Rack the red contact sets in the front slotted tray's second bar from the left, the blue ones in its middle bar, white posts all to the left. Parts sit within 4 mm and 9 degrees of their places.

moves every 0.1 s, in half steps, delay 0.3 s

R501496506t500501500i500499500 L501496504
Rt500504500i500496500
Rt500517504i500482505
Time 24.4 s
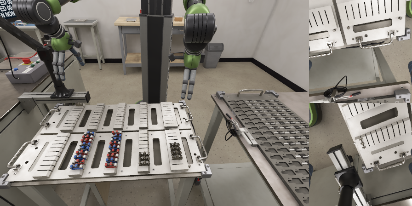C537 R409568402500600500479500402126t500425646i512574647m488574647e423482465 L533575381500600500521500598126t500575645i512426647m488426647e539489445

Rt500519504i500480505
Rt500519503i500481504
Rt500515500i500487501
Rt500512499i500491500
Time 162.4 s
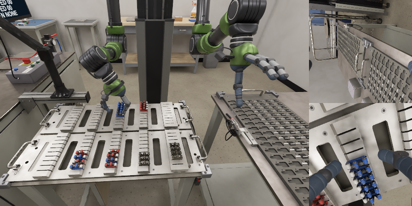C537 R455606376493600500402493519070t500466646i512531647m488574647e446558462 L566550335506547412497588547126t500575645i512426647m488426647e559553450

R441496377499498506500
R444496382499498506500
R449498395499500506500
R457502414497500505500
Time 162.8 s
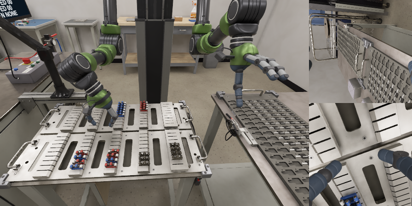C537 R444606354490599500402490518070t500466646i512531647m488574647e442552440 L566550335506547412497588547126t500575645i512426647m488426647e559553450

R469512439
R481522460
R492534482
R497538493
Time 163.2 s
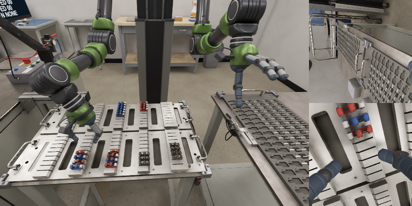C537 R435607336486599500402487517070t500466646i512531647m488574647e439543424 L566550335506547412497588547126t500575645i512426647m488426647e559553450

R500534500
R500524502
R501514502
R501504502500500502500
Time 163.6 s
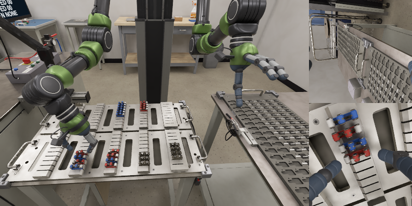C537 R434612332486599499402486517070t500466646i512531647m488574647e438541420 L566550335506547412497588547126t500575645i512426647m488426647e559553450

hold
hold
hold
Rt500507500i500494500
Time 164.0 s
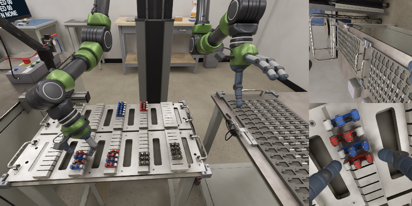C537 R434615332486599499403486517070t500466646i512531647m488574647e438541420 L566550335506547412497588547126t500575645i512426647m488426647e559553450

Ri500497501
Ri500497501
Ri500497501
hold
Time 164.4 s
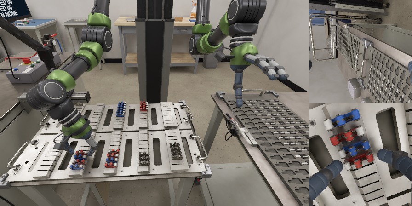C537 R434615332485599499403486517064t500470646i512528647m488574647e438541420 L566550335506547412497588547126t500575645i512426647m488426647e559553450

Ri500497501
Rt500501499i500497501
Ri500497501
Rt500502499i500496501
Ri500495500
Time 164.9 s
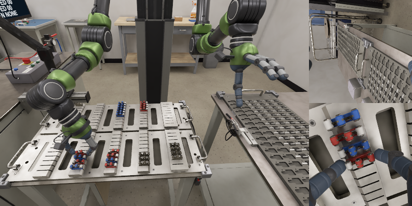C537 R434615332485599499403486517061t500472646i512526649m488574647e438541420 L566550335506547412497588547126t500575645i512426647m488426647e559553450

Rt500503499
hold
Rt500503500
hold
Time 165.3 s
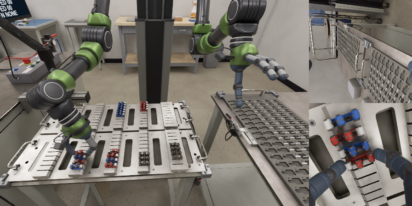C537 R434615332485599499403486517060t500473645i512525650m488574647e438541420 L566550335506547412497588547126t500575645i512426647m488426647e559553450

R500490502
R500482502
R500464502
R501450504
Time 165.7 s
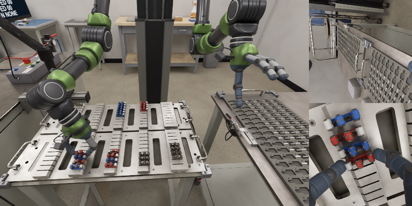C537 R434615332485599499403486517059t500473645i512525650m488574647e438541420 L566550335506547412497588547126t500575645i512426647m488426647e559553450

R508444510
R518448521
R534464539
R550480559
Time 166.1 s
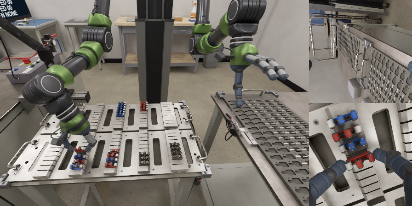C537 R434608333485599499403486517059t500473646i512525650m488574647e438542422 L566550335506547412497588547126t500575645i512426647m488426647e559553450

R566492577500500498500
R578496588
R583498594
R587498594
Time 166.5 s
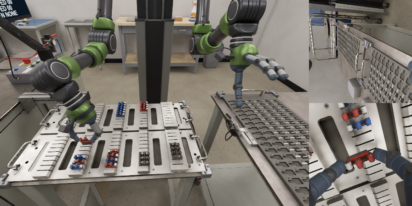C537 R441603341485599499403486517059t500473646i512525650m488574647e442548431 L566550335506547412497588547126t500575645i512426647m488426647e559553450

R586500596
R584500596
R584500596
R584498596500502498500
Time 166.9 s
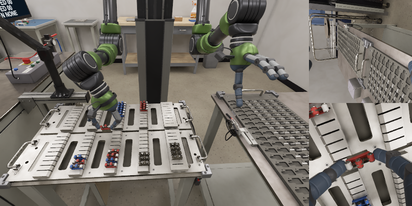C537 R456603357486599499402486517059t500473646i512525650m488574647e447555447 L566550335506547412497588547126t500575645i512426647m488426647e559553450

R584498596
R581500593
R572500585
R565502575
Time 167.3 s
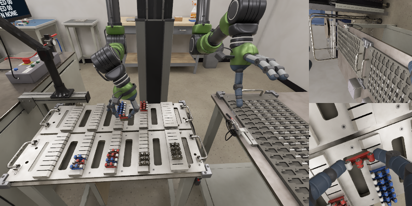C537 R471603373486599499403486518059t500473646i512525650m488574647e449558462 L566550335506547412497588547126t500575645i512426647m488426647e559553450

R553508562
R543516551
R531522536
R519524525
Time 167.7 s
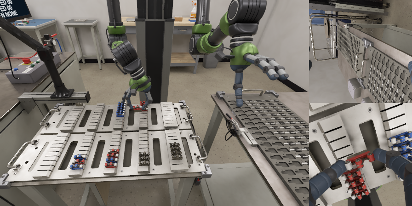C537 R483603386486599499403486518059t500473646i512525650m488574647e448559472 L566550335506547412497588547126t500575645i512426647m488426647e559553450

R509520512
R503516507500500498500
hold
hold
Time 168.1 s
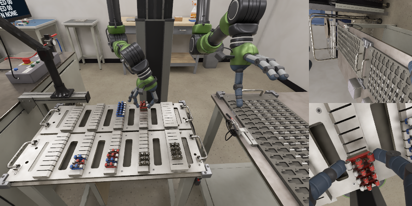C537 R488607391486599499403487518059t500473646i512525650m488574647e447559475 L566550335506547412497588547126t500575645i512426647m488426647e559553450

hold
hold
hold
hold
hold
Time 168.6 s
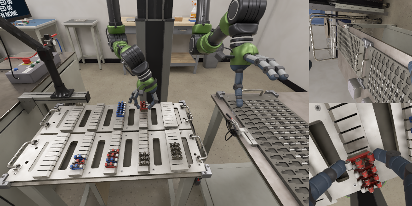C537 R488609391487599499402487518059t500473646i512525650m488574647e446559475 L566550335506547412497588547126t500575645i512426647m488426647e559553450

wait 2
R500508500
R500516500
hold
R500508502
hold
R500500502
hold
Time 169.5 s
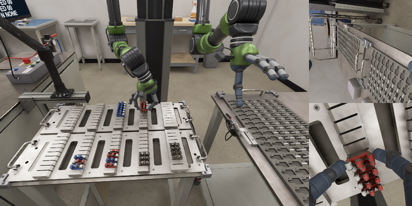C537 R488611391487599499402487518059t500473646i512525650m488574647e446559475 L566550335506547412497588547126t500575645i512426647m488426647e559553450

hold
hold
R500498502498500500500
R500500502
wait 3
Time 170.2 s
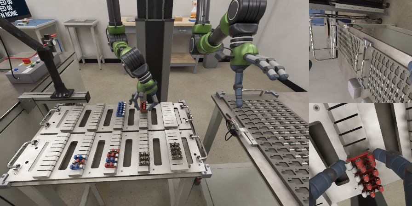C537 R488611391487599499402488518059t500473646i512525650m488574647e446559475 L566550335506547412497588547126t500575645i512426647m488426647e559553450

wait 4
R500502502
R500504502
R500504502
R500502502
hold
R500500502
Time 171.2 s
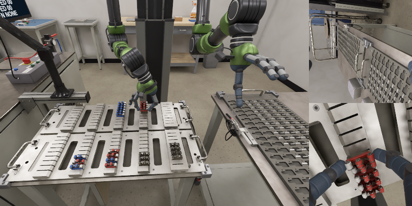C537 R488612391487599499402488518059t500473646i512525650m488574647e446559476 L566550335506547412497588547126t500575645i512426647m488426647e559553450

hold
R500500502
R500504502500500502500
R500508500499500504500
R502512500
R502512500499502506500
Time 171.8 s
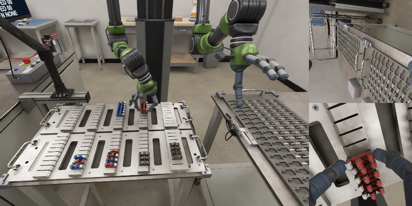C537 R488612391487599499402488518059t500473646i512525650m488574647e446559476 L566550335506547412497588547126t500575645i512426647m488426647e559553450

R500510502
R500508502
hold
hold
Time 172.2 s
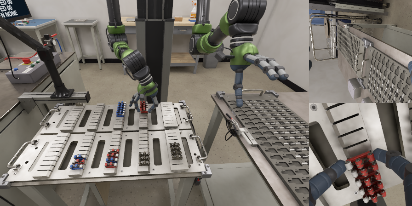C537 R488614391484599498403485519059t500473646i512525650m488574647e446559475 L566550335506547412497588547126t500575645i512426647m488426647e559553450

hold
Rt500492500i500505500
Ri500506500
Rt500492500i500506500
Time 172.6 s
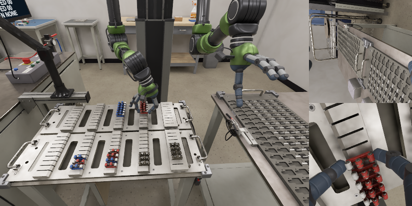C537 R488615391484599498403484519059t500473646i512525650m488574647e446559475 L566550335506547412497588547126t500575645i512426647m488426647e559553450

Rt500496500i500503499
Rt500499500i500503499
Rt500501500i500503499
Rt500502500i500502499
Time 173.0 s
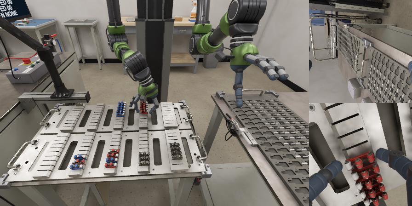C537 R488615391484599498403484519070t500465646i512530650m488574647e446559475 L566550335506547412497588547126t500575645i512426647m488426647e559553450

Ri500501499
Ri500500499
hold
Ri500499499
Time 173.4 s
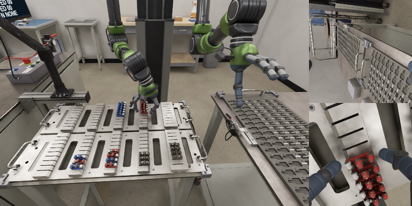C537 R488615391484599498403484519070t500466646i512532647m488574647e446559475 L566550335506547412497588547126t500575645i512426647m488426647e559553450

hold
Ri500499499
R500498502
R500492502
R500484502
R500468502
R498454501500498500500
R497450495499488506500
R494456490495474513500
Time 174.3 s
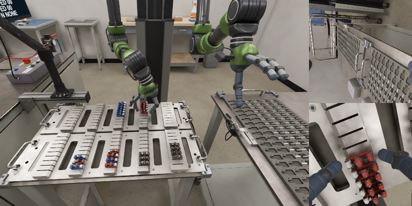C537 R488613391484599498403484519069t500466646i512531647m488574647e446559475 L566550335506547412497588547126t500575645i512426647m488426647e559553450

R489470477490450524500
R484482465488424534500
R477492451488402542500
R472498444489390545500
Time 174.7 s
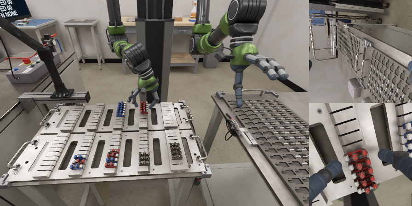C537 R487606390480598495403480510069t500466646i512531647m488574647e447559474 L566550335506547412497588547126t500575645i512426647m488426647e559553450

R470500437492388541500
R468500435497390538500
R466498434498396533500
R466498434500400527500
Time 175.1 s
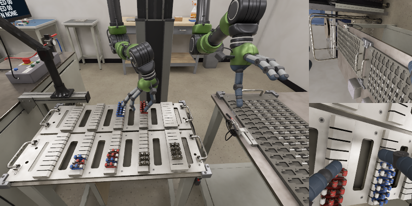C537 R482604379466589468424454453069t500466646i512531647m488574647e451558466 L566550335506547412497588547126t500575645i512426647m488426647e559553450

R466498434501404523500
R467498433501404521500
R467498433502406519500
R467498431504408519500
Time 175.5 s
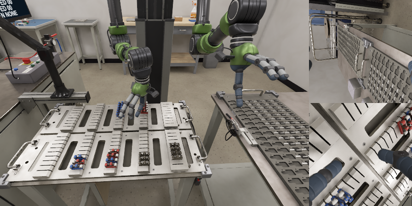C537 R476604367477583450473445421069t500466646i512531647m488574647e452558461 L566550335506547412497588547126t500575645i512426647m488426647e559553450

R469496431506408520500
R469496429508406520500
R469498429513404522500
R470498427517402525500
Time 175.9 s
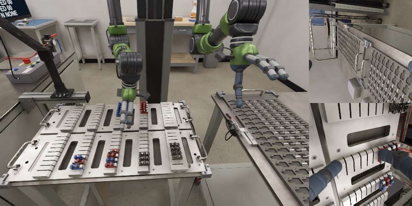C537 R471604354498583444525446420069t500466646i512531647m488574647e453556454 L566550335506547412497588547126t500575645i512426647m488426647e559553450

R474496428525402526500
R475496430533404526500
R480498438539414526500
R484502447544426523500
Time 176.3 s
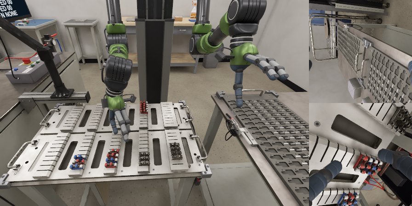C537 R466604342516589457573460444069t500466646i512531647m488574647e453552441 L566550335506547412497588547126t500575645i512426647m488426647e559553450

R488514462543446518500
R494526474538464513500
R496540491525482508500
R498546500512492503500
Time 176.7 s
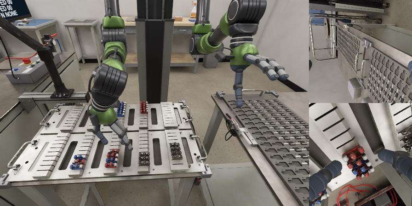C537 R463605332517598489595481477069t500466646i512531647m488574647e456540420 L566550335506547412497588547126t500575645i512426647m488426647e559553450

R499540504
R499528504
R500514502
hold
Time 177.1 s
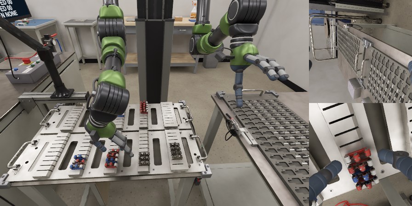C537 R462613331514599501598486483069t500466646i512531647m488574647e458532410 L566550335506547412497588547126t500575645i512426647m488426647e559553450

hold
hold
hold
Rt500507500i500497501
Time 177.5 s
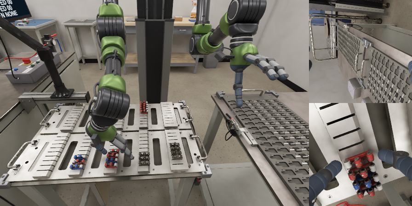C537 R462615331514599501598486483069t500466646i512531647m488574647e458531409 L566550335506547412497588547126t500575645i512426647m488426647e559553450

hold
Rt500505500i500497501
Ri500497501
Ri500497501
Ri500496501
Ri500495500
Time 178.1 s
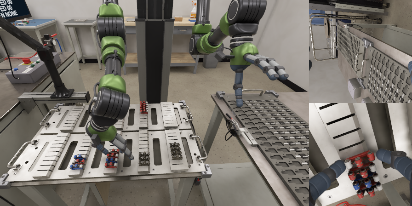C537 R462615331514599501598486483062t500472646i512528648m488574647e458531409 L566550335506547412497588547126t500575645i512426647m488426647e559553450

Ri500495500
Ri500494500
Rt500502500
Rt500503499
Rt500504499
Rt500504498
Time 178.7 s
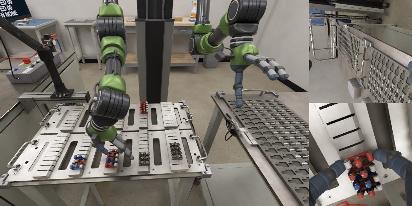C537 R462615331514599501598486483060t500472646i512524649m488574647e458531409 L566550335506547412497588547126t500575645i512426647m488426647e559553450

R500496502t500504499
R500488502
R500478502
R499460504
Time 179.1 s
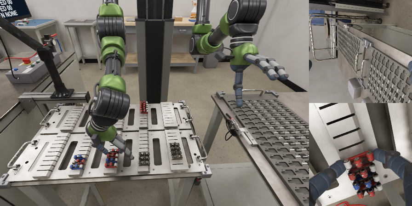C537 R462615331514599501598486483059t500473645i512524650m488574647e458531409 L566550335506547412497588547126t500575645i512426647m488426647e559553450

R501444504498502500500
R502436511486510497500
R504442519473520492500
R507460539459542484500
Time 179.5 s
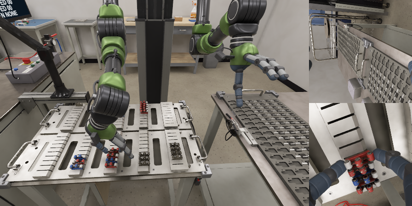C537 R462611331514599501598486483059t500473645i512524650m488574647e457533411 L566550335506547412497588547126t500575645i512426647m488426647e559553450

R512476552450564478500
R519490568451586472500
R524496573458598470500
R527500576470602468500
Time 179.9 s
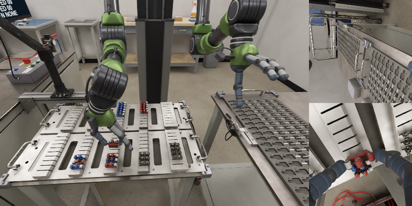C537 R463602334518597481593477471059t500473645i512524650m488574647e455546428 L566550335506547412497588547126t500575645i512426647m488426647e559553450

R529502577479602468500
R532502575487602470500
R532502575492600473500
R532500571498600475500
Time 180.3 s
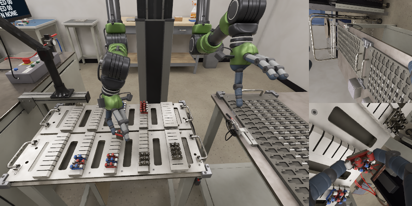C537 R468601345513585449559452435059t500473645i512524650m488574647e453555448 L566550335506547412497588547126t500575645i512426647m488426647e559553450

R532500571500598475500
R534500572502600476500
R534500572504600474500
R535500570506602473500
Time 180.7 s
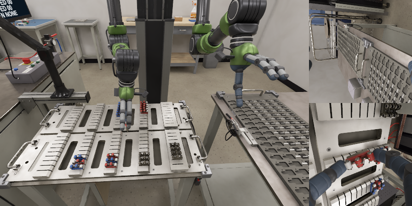C537 R473601357493582443504443418059t500473645i512524650m488574647e452557458 L566550335506547412497588547126t500575645i512426647m488426647e559553450

R533500567509606469500
R533500567511610463500
R532498563514612460500
R529498558516608459500
